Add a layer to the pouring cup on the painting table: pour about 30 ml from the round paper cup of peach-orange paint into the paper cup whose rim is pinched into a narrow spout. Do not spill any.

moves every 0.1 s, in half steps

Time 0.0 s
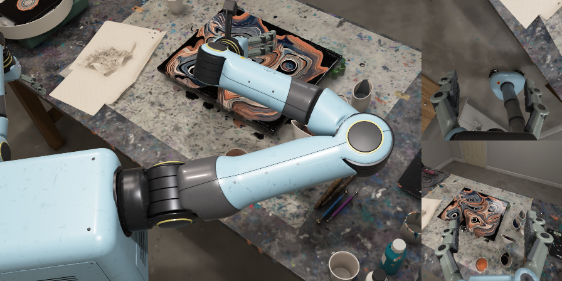C554 R498704465529550582595492471104e545683370 L327771496500600500600500509104e334741421

hold
hold
R497508505501498503500
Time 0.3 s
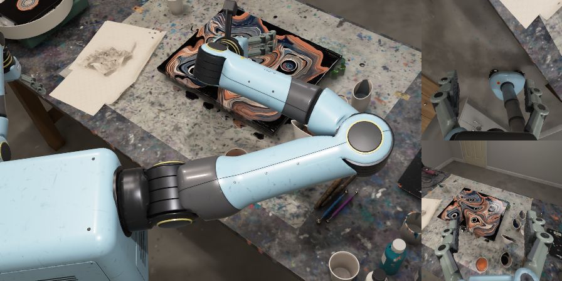C554 R498704465529550582595492471104e545683370 L327771496500600500600500509104e334741421

R490522515501494506500
R485536526501490506500e501538513 L500498500
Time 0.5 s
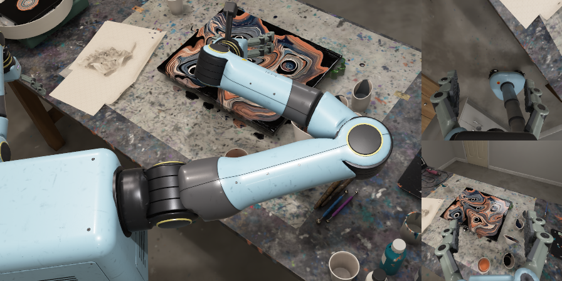C554 R497707467525551582596494474104e545687372 L327772496500600500600500509104e334741421

R479552532502488508500e502550511
R475566534502486511500e497574515
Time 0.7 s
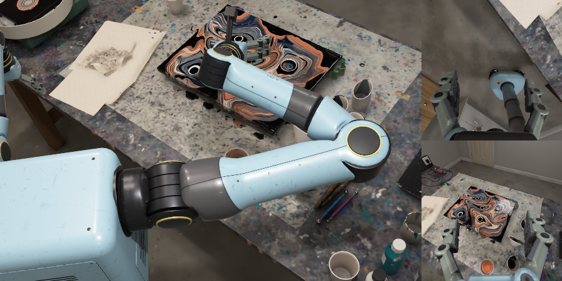C554 R495713471520551584598497478104e545692373 L327771496500600500600500509104e334741421

R473582535503486514500e495594508
R475596531505486515500e487610501
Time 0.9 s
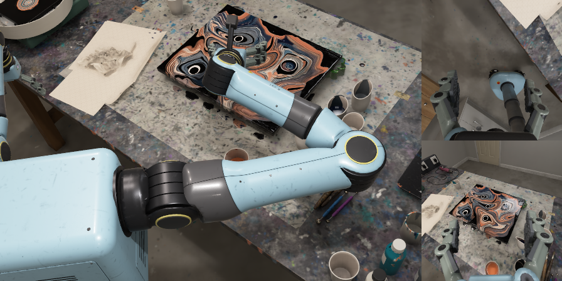C554 R492723475513551585599503483104e545702374 L327771496500600500600500509104e334741421

R475612524505488515500
R478624512505490515500
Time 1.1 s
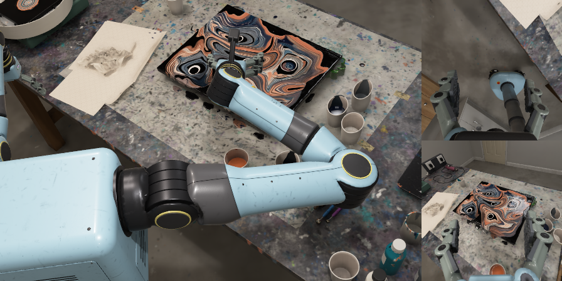C554 R490732477508550586599507487104e543715373 L327771496500600500600500509104e334741421

R482634498504492512500
R487642480502496511500
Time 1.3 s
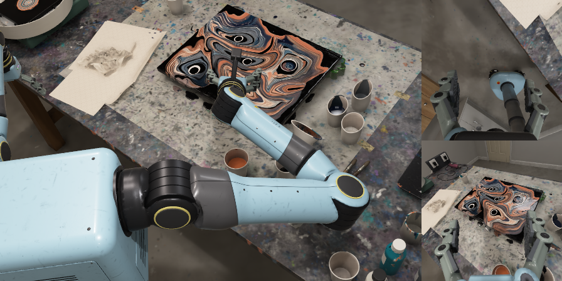C554 R488750477503548587599512490104e539728368 L327771496500600500600500509104e334741421

R490648460
R494648443
